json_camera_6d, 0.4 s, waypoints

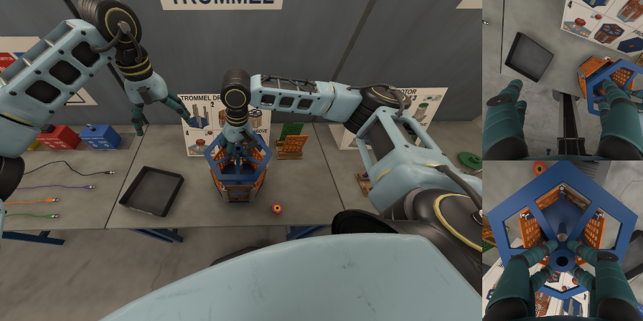R -11 -36 541, 0 55 83, -85 43 -29, 11, tips 19 -14 130, 19 14 130, -19 13 131, -19 -15 130. L -216 -109 451, 0 56 83, 94 -27 18, 112, tips 19 66 131, 19 -66 131, -19 -66 131, -19 66 131. Base. Camera 693, 0 -55 -83
{"right": {"position": [-0.011, -0.036, 0.541], "rotation": [0.520, 0.713, -0.471, -0.854, 0.432, -0.290], "gripper": 0.011, "thumb": [0.019, -0.014, 0.130], "index": [0.019, 0.014, 0.130], "middle": [-0.019, 0.013, 0.131], "ring": [-0.019, -0.015, 0.130]}, "left": {"position": [-0.216, -0.109, 0.451], "rotation": [-0.329, -0.785, 0.524, 0.944, -0.273, 0.184], "gripper": 0.112, "thumb": [0.019, 0.066, 0.131], "index": [0.019, -0.066, 0.131], "middle": [-0.019, -0.066, 0.131], "ring": [-0.019, 0.066, 0.131]}, "base": [0.000, 0.000, 0.000]}

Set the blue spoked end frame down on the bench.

{"right": {"position": [-0.012, -0.043, 0.530], "rotation": [0.520, 0.712, -0.471, -0.854, 0.432, -0.289], "gripper": 0.000, "thumb": [0.018, 0.005, 0.121], "index": [0.020, -0.015, 0.113], "middle": [-0.018, -0.015, 0.114], "ring": [-0.018, 0.014, 0.113]}, "left": {"position": [-0.215, -0.109, 0.451], "rotation": [-0.329, -0.786, 0.523, 0.944, -0.273, 0.183], "gripper": 0.112, "thumb": [0.019, 0.066, 0.131], "index": [0.019, -0.066, 0.131], "middle": [-0.019, -0.066, 0.131], "ring": [-0.019, 0.066, 0.131]}, "base": [0.000, 0.000, 0.000]}
